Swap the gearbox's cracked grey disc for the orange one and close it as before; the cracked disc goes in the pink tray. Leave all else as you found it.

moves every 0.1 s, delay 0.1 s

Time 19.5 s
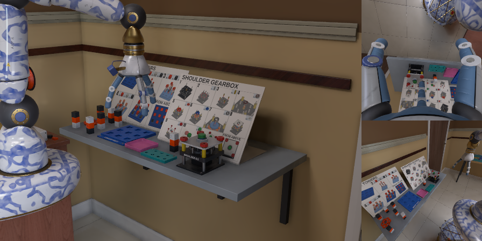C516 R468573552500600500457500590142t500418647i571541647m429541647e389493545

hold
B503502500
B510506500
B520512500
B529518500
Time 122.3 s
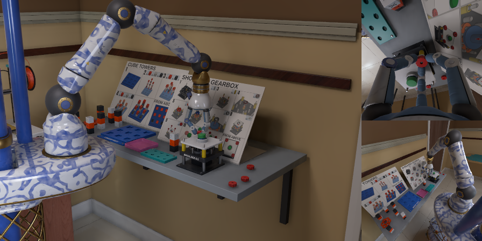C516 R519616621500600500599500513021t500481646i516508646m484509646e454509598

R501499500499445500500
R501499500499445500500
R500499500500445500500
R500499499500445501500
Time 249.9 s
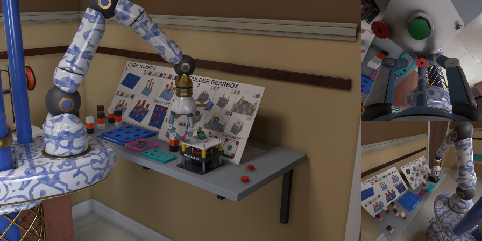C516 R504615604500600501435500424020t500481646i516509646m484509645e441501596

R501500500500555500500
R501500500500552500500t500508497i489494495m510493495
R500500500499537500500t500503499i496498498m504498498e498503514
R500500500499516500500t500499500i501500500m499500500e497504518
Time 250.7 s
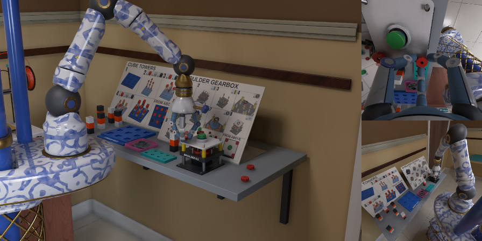C516 R504615604500600500418500443026t500479646i518510646m481509646e439502602

R500500500500444500500m496504500
R500500500500444500500t500496500i504502500
R500499500500444500500
R500499500500444500500i501501500
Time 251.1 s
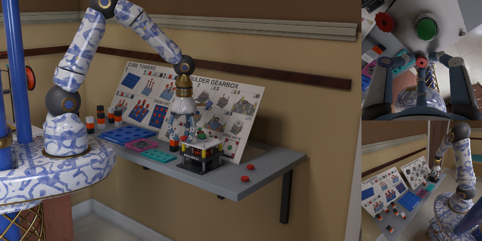C516 R504615604500600500487500401036t500474646i523512646m478513646e440502598

R500500500500444500500
R500500500500444500500m499500501
R500500500500445500500
R500499500500445500500
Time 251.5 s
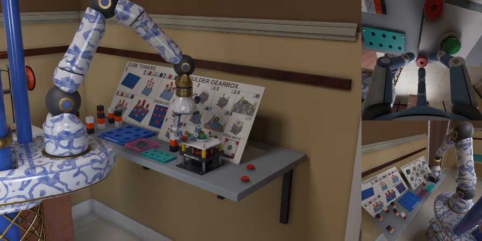C516 R504615604500600500565500424037t500474646i523513646m477513647e441501594

R500499500500444500500
R500500500500444500500
R500500500500445500500
R500500500500445500500
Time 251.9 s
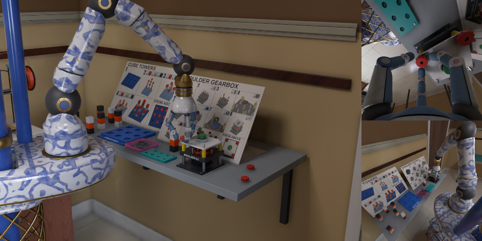C516 R504615604500600500600500496037t500474646i523513646m476513647e442501590

R500500500500444501500
R500500500500444501500
R500500500500445500500
R500500500500445500500
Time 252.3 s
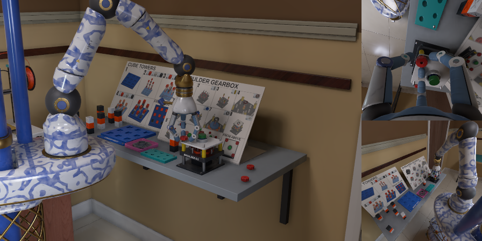C516 R504615604500600500570500571037t500474646i523513646m476513647e443501587

R500499500500444500500
R500500500500445500500
R500500500500444500500
R500500500500444500500
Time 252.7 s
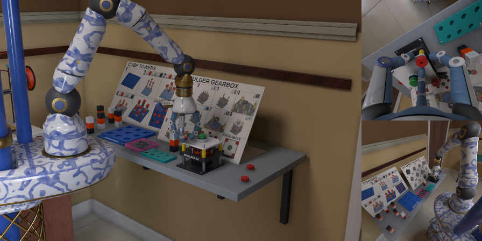C516 R504615604500600500495500600037t500474646i523513646m476513647e444501583

R500499500500444500500
R500499500500445500500
R500500500500445500500
R500500500500445500500t500502501i498499501m503499500
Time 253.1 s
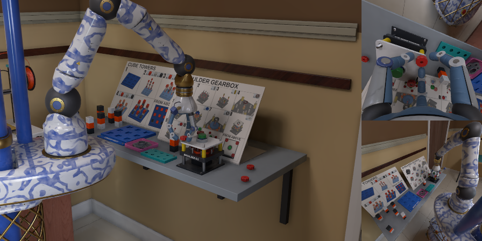C516 R504615604500600500423500564037t500474646i523513646m476513647e445502579

R500500500500444500500t500502499i497499499m504498498
R500500500500444500500t500506498i492496497m509495496
R500500499500444500500t500504500i497498500m504498500
R499500499500448500500i498499501e505504481
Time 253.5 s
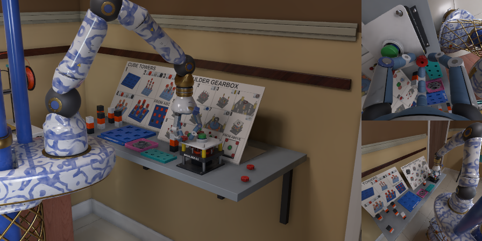C516 R504615604499600500401499486025t500478645i518511645m482510645e446503575

R500500500500468500500t500502502i499499502m496502502
R501500500500488500500t500504501i497498501
Rt500501500i499499500m502499500
Rt500506498i493496497m510495497
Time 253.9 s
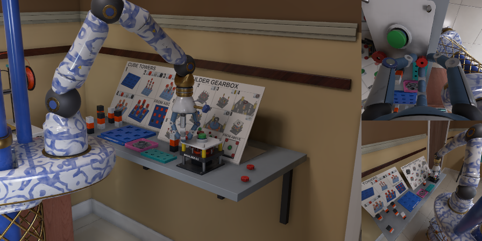C516 R504615605500600500409499457026t500480647i518510647m480512647e448504571

R499500499500505500500t500507497i490494495m512493496e499501497
R499500500500523499500t500507496i491495495e499501496
R500499500500543499500t500509496i489494494m510493495
R500499500501553500500t500510495i487494494m512493494
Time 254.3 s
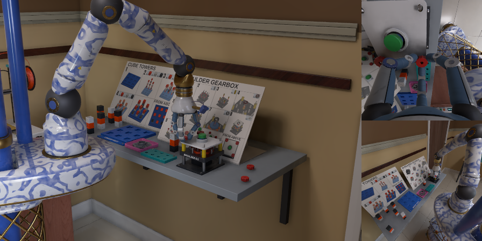C516 R504615604500600500401500489022t500481646i516509646m483509646e447504571

R500499500501555500500t500511495i486493493m514492493
R500499500500555500500t500512494i485492492m515491492
R500499500500556500500t500513494i484491492
R500499500500555500500m515491492
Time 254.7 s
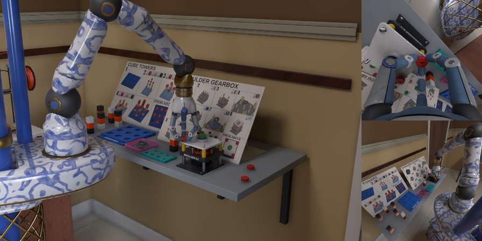C516 R504615604500600500424500565021t500482646i516509646m484509646e445502576

R500499500500555500500
R500499500500555500500
R500499500500555500500
R500499500500555500500
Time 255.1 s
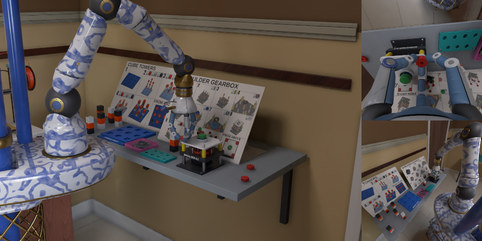C516 R504615604500600500496500600021t500482646i516509646m484509646e444502581

R500499500500555500500
R500499500500555500500
R500499500500555500500
R500499500500555500500
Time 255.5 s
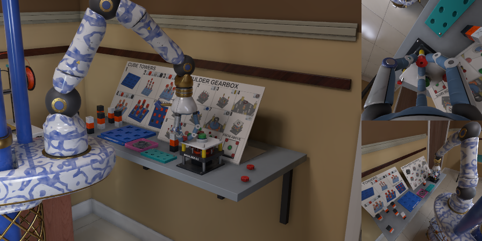C516 R504615604500600500570500571021t500482646i516509646m484509646e443501585

R500499500500555500500
R500499500500555500500
R500499500500555500500
R500499500500555500500
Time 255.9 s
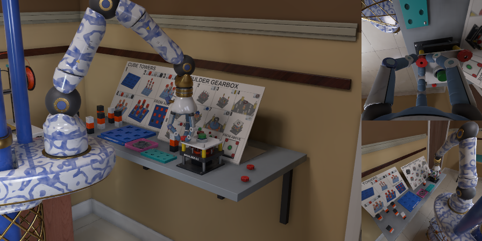C516 R504615604500600500600500497021t500482646i516509646m484509646e442501588

R500499500500555500500
R500499499500555500500
R500499500500555500500
R500499500500555499500
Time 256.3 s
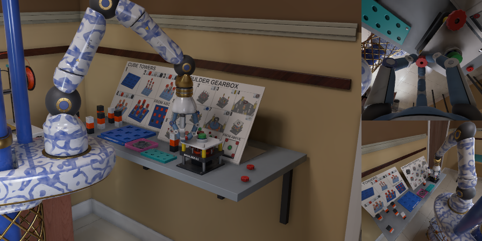C516 R504615604499600500566500425021t500482646i516509646m484509646e442501592

R500499500500555499500
R500499500500555500500
R500499500500555500500
R500499500500555500500
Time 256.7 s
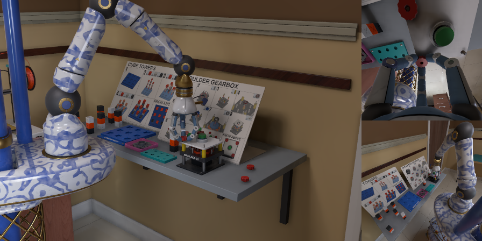C516 R504615604500600500491500400021t500482646i516509646m484509646e441501595

R500499500500555500500
R500499500500555500500
R500499500500555500500t500512495m516490491
R500499500500555500500
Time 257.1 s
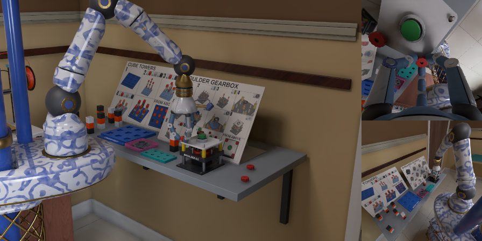C516 R504615604500600500421500439021t500482646i516509646m484509646e440502600

R500499500500551500500t500509496i488493494m512492494
R500499500500537500500t500503499i496497498m504497498e497503515
R500499500500516500500t500499500i501500500m500501500
R500499500500485500500t500499500i501501500m499501500e499500504
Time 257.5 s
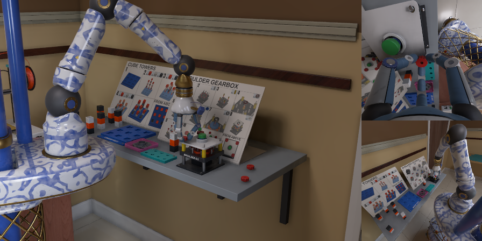C516 R504615604500600500401500487023t500481647i517509647m483510646e439503605

R500499500500459500500t500498500i501501500m498501500
R500500500500447500500t500498500i502501500m498501500
R500500500500444500500t500494500i506503500m495503500
R500500500500444500500
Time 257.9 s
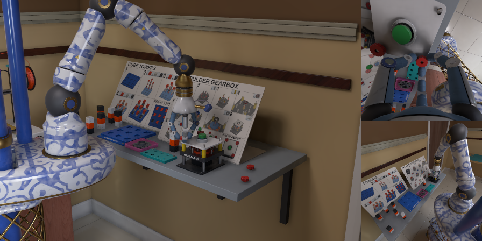C516 R504615604500600500432500427028t500478647i519511647m481511647e440502602

R500500500500444500500
R500499499500445500500t500498500
R500499499500444500500
R500500500500444500500
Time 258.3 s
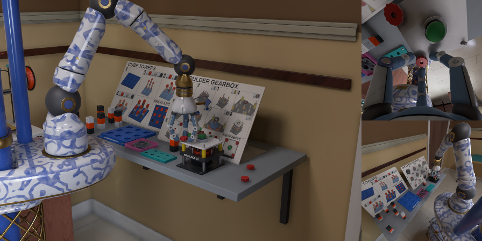C516 R504615604500600500508500400037t500473647i523513647m477513647e441501597

R500500500500444500500
R500500500500444500500
R500500500500444500500
R500500500500444500500
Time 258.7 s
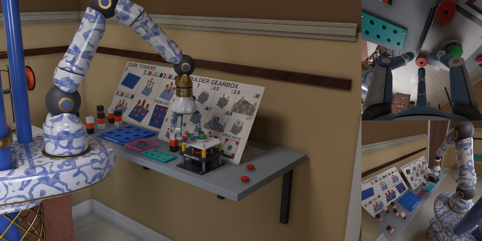C516 R504615604500600500579500439037t500473647i524513647m477513647e441501593

R500500500500445500500
R500499500500444500500
R500499500500444501500
R500500500500444501500
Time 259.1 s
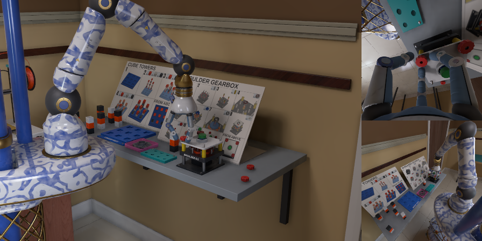C516 R504615604500600500599500517037t500473647i524513647m477513647e442501590

R500500500500445500500
R500500500500445500500
R499500500500445500500
R500500500500444500500
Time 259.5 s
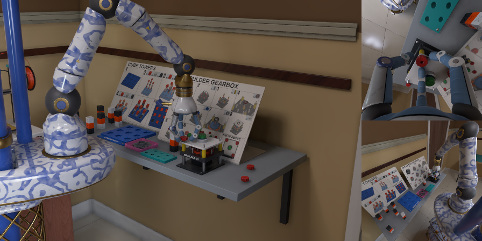C516 R504615604500600500554500584037t500473647i524513647m477513647e443501586

R500500500500444500500
R500500500500445500500
R500500500500445500500
R500500500499445500500
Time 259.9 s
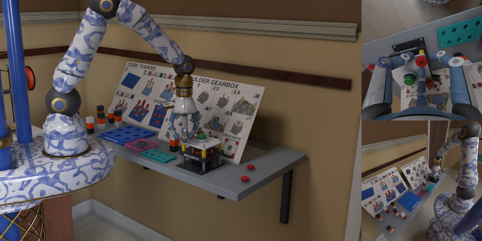C516 R504615604500600500475500597037t500473647i524513647m477513647e444501583

R500500500499444500500
R500500500500444500500
R500500500500445500500t500503500i497499500m502499500
R500500500500444500500t500504499i495497499m504498499
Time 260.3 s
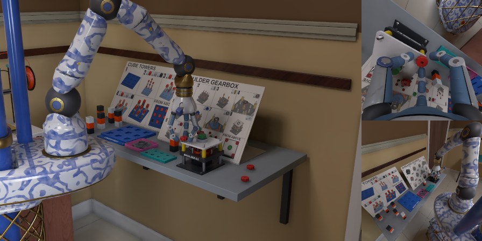C516 R504615604500600500412500547037t500474647i523513647m477513647e445502579

R500499500500444500500t500502500i498499500m502499500
R500499500500445500500t500505500i495497500m504498500
R499500499500448500500i496498500m503498500e506505480
R499501499500468500500t500505500m504498500
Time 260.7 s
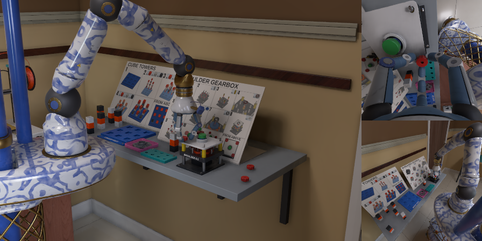C516 R504615605500600500405500468027t500479647i518511647m481511646e447503573

R500500499500488500500t500504500i496498500m504498500
R500500501t500504498i495497498m505497498
Rt500507496i491495495m508495495
R500500500500505500500t500508495i488493493m510494494e501501497
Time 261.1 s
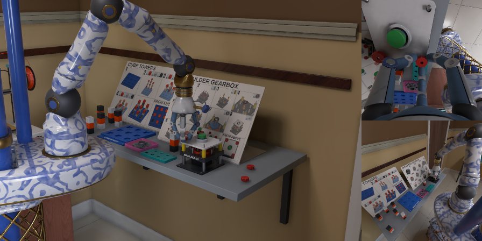C516 R504615604500600500409500458022t500481646i516510646m483510646e447503571

R500500500500523500500t500508496e501501497
R500499500501543500500m510494495
R500499500500553500500t500509497m511493495
R500499500500555500500t500510496i487493493m512492494
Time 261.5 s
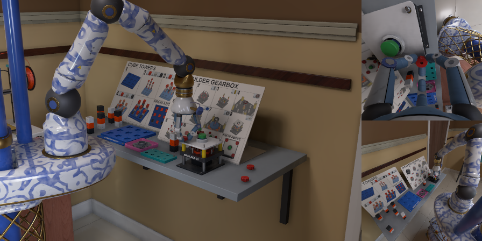C516 R504615604500600500400500510021t500481646i516508646m484510646e447503573

R500499500500555500500t500511495i485493492m513491493
R500499500500555500500
R500499500500555500500
R500499500500555500500
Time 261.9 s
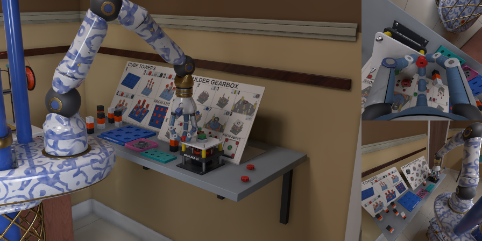C516 R504615604500600500439500579020t500482646i516509646m484510646e445502578

R500499500500555500500
R500499500500555500500
R500499500500555500500
R500499500500555500500
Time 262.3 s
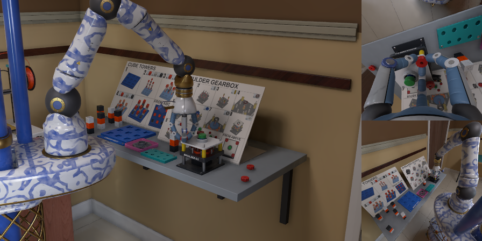C516 R504615604500600500516500599020t500482646i516509646m484510646e444501582

R500499500500555500500
R500499500500555500500
R500499500500555500500i484493492m513490492
R500499499500555500500
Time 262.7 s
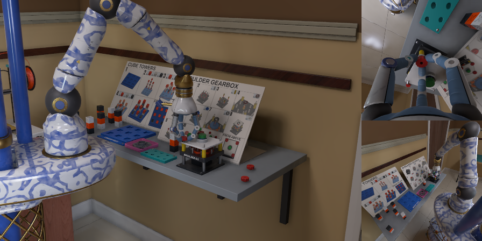C516 R504615604500600500583500556020t500482646i516509646m484510646e443501586

R500499499500555500500
R500499500500555500500
R500499500500555500500
R500499500500555500500
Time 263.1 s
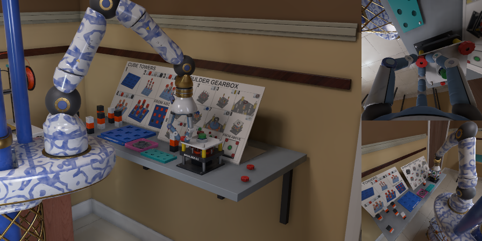C516 R504615604500600500597500477020t500482646i516509646m484510646e443501590

R500499499500555500500
R500499499500555500500
R500499500500555500500
R500499500500555500500
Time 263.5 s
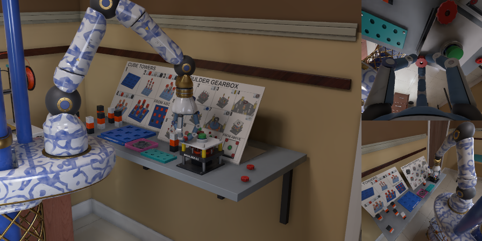C516 R504615604499600500550500413020t500481646i516509646m484509645e442501593

R500499500500555500500
R500499500500554500500
R500499500500555500500
R500499500499555500500
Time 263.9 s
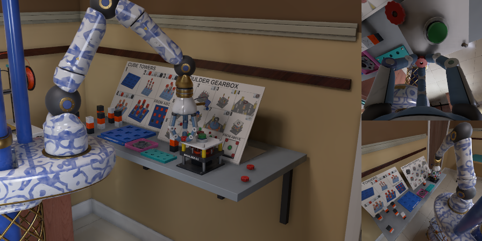C516 R504615604499600501471500404020t500481646i515509646m484509646e441502597

R500499500499555500500
R500499500500555500500
R500499500500555500500
R500499500500552500500t500508497i489495495m510492495
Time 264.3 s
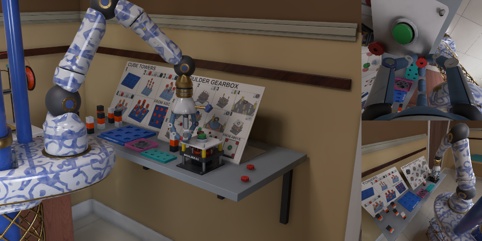C516 R504616604500600500410500456020t500481646i515509646m484509646e440502602

R500499500500537500500t500503499i496498498m503497498
R500499500500517500500t500499500i501500500m499500500e497502509
R500499500499486500500t500499500i501501500m499501500
R500499501499458500500t500498500i501501500m499501500
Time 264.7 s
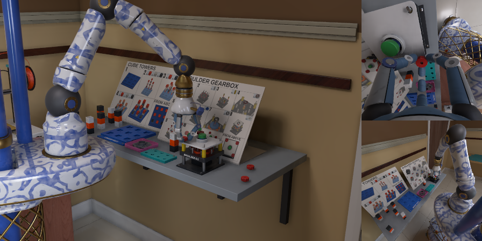C516 R504615604500600500402500478024t500480646i517510646m482510646e439503604

R500499500500446500500t500498500i502501500m498501500
R500500500500445500500t500495500i505502500m496502500
R500500500500445500500t500495500i505502500m496502500
R500500500500444500500
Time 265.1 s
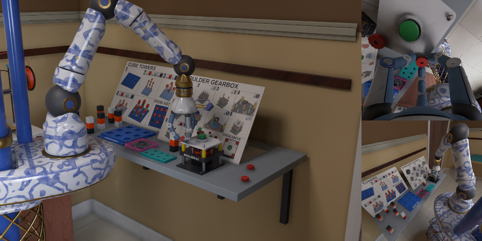C516 R504615604500600500448500415032t500475646i521512646m479512646e440502600

R500499500500444500500t500498500m498501500
R500499500500445500500i501501500
R500500500500444500500i501501500
R500500499500444500500
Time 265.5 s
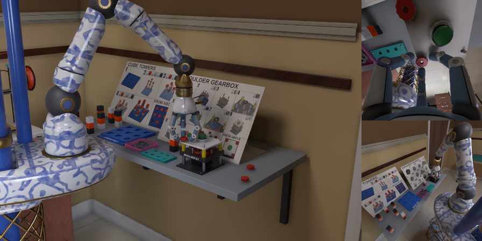C516 R504615604500600500529500404036t500474646i523513646m477513646e441501596

R500500499500444500500
R500500500500444501500
R500500500500445501500
R500500500500445500500
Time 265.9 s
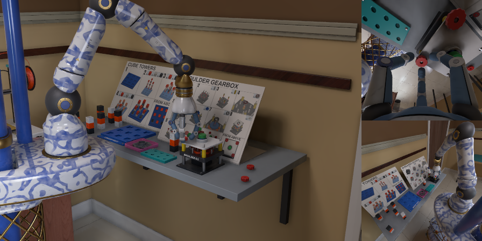C516 R504615604500600500590500456037t500474646i523514646m477513646e442501592

R500499500500444500500
R500499500500444500500
R500500500500444500500
R499500500500445500500
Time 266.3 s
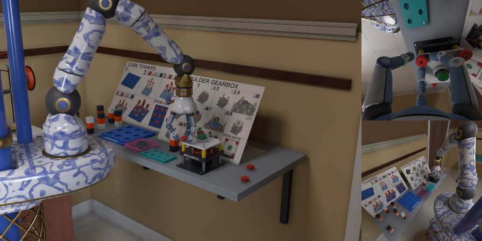C516 R504615604500600500593500537037t500474646i523514646m477513646e442501588

R500500500500445501500
R500500500500445501500
R500500500500444500500
R500500500500444500500
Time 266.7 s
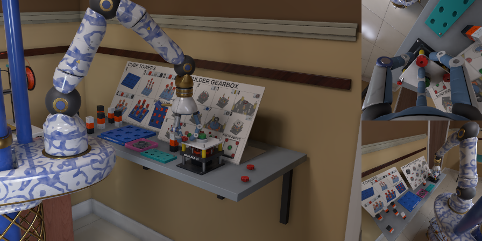C516 R504615604500600500536500593037t500474646i523514646m477513646e443501585

R500500500500444500500
R500500500500444500500
R500500500500444500500
R500500500500444500500
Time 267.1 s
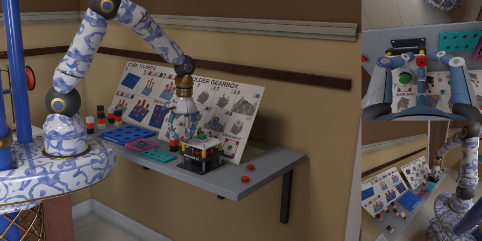C516 R504615604500600500455500589037t500474646i523514646m477513646e445502581

R500500500500444500500
R499500500500445500500t500502500i498499500m502499500
R500500500500444500500i497498499m503499499
R500500500500445500500t500505498i492495497m507496497
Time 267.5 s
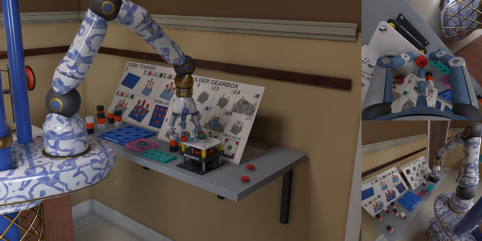C516 R504615604499600500404500527034t500475646i522513646m478512646e446502577

R500500500500444500500t500503500i497498500m503499500e504503485
R499500500500448500500t500503501i498499501m502499501e506505479
R500499499500468500500i502501501m500500502
Rt500503501i502501501m502499501
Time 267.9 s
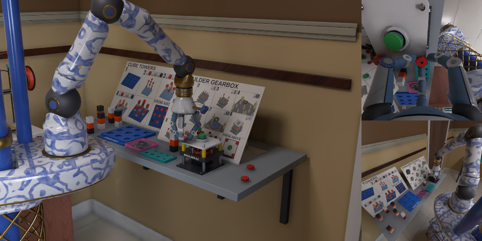C516 R504615604500600500409500459027t500478647i519511646m482511646e448504570

Rt500505500m503498500
R500500500500500500500t500503499i497498499m502498499
Rt500506497i491495497m507496497
R500500500500504500500t500507497i490494496m508495496
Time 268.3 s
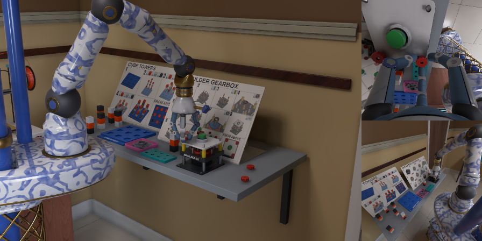C516 R504615604500600500409500458023t500481647i518510646m483510646e448504570

R500500500500523500500t500508497i491495497m509494496
R500500500500544500500t500509496i491495496m510493495
R500500500500554499500t500510496i490494495m511493494
R500500500500556499500t500511495i488494494m513492493
